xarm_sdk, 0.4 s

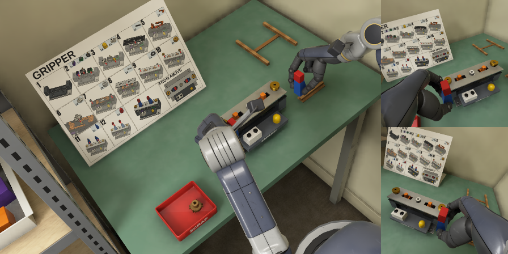R 503 -176 137, 1 43 -90, 100 1 1, 16, tips 15 31 124, 23 63 125, 5 62 125, -10 43 56, -22 42 50. L 505 51 138, 0 -42 -91, -100 0 0, 16, tips 15 -32 124, 24 -62 125, 6 -63 125, -10 -42 56, -22 -42 51. Base. Camera 37 369 940, 55 -26 -79, -60 -79 -16
right.set_servo_cartesian([503.4, -175.7, 137.1, 179.5, -25.5, 90.5])
right.set_gripper_position(143)
right.move_thumb(14.9, 31.4, 124.0)
right.move_index(23.5, 62.7, 125.2)
right.move_middle(5.5, 62.3, 125.3)
right.move_ring(-10.3, 43.1, 55.6)
right.move_little(-22.1, 42.0, 50.5)
left.set_servo_cartesian([504.5, 50.9, 137.8, -179.7, -24.9, -90.4])
left.set_gripper_position(142)
left.move_thumb(14.8, -31.6, 124.0)
left.move_index(24.4, -62.5, 125.5)
left.move_middle(5.6, -62.8, 125.0)
left.move_ring(-9.8, -42.1, 56.2)
left.move_little(-22.1, -41.7, 50.9)
base.move(0.0, 0.0, 0.0)

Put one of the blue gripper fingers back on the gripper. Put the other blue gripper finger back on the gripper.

right.set_servo_cartesian([562.2, -120.6, 140.6, 178.3, -26.7, 90.7])
right.set_gripper_position(13)
right.move_thumb(17.3, 58.3, 113.1)
right.move_index(21.6, 49.3, 120.4)
right.move_middle(5.5, 48.9, 118.6)
right.move_ring(-10.5, 43.3, 55.6)
right.move_little(-21.4, 41.2, 50.9)
left.set_servo_cartesian([561.9, -5.1, 140.6, -179.0, -25.1, -90.0])
left.set_gripper_position(12)
left.move_thumb(17.9, -58.8, 112.8)
left.move_index(21.8, -47.6, 119.9)
left.move_middle(5.2, -48.9, 119.0)
left.move_ring(-9.9, -42.2, 56.0)
left.move_little(-21.8, -41.7, 50.9)
base.move(-0.2, 0.0, 0.0)
